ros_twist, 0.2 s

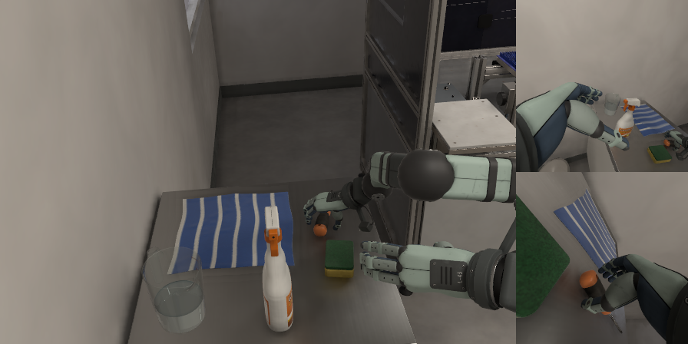R 493 -459 29, 12 -28 -95, 94 -29 20, 54, tips 12 6 105, 18 73 106, 3 73 105, -10 73 102. L 451 39 377, 11 -86 -49, -99 -6 -11, 81, tips 13 10 103, 18 -89 104, 3 -89 105, -11 -90 102. Camera 622 546 838, 2 -84 -54, -100 3 -8

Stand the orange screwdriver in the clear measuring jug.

right_twist: {linear: {x: 0.001, y: -0.010, z: -0.027}, angular: {x: 0.00, y: 0.00, z: 0.00}}
right_gripper: {position: 0.055}
right_thumb: {thumb_x: 0.000, thumb_y: 0.000, thumb_z: 0.000}
right_index: {index_x: 0.000, index_y: 0.000, index_z: 0.000}
right_middle: {middle_x: 0.000, middle_y: 0.000, middle_z: 0.000}
right_ring: {ring_x: 0.000, ring_y: 0.000, ring_z: 0.000}
left_twist: {linear: {x: 0.000, y: -0.002, z: 0.000}, angular: {x: 0.00, y: 0.00, z: 0.00}}
left_gripper: {position: 0.081}
left_thumb: {thumb_x: 0.000, thumb_y: 0.000, thumb_z: 0.000}
left_index: {index_x: 0.000, index_y: 0.000, index_z: 0.000}
left_middle: {middle_x: 0.000, middle_y: 0.000, middle_z: 0.000}
left_ring: {ring_x: 0.000, ring_y: 0.000, ring_z: 0.000}
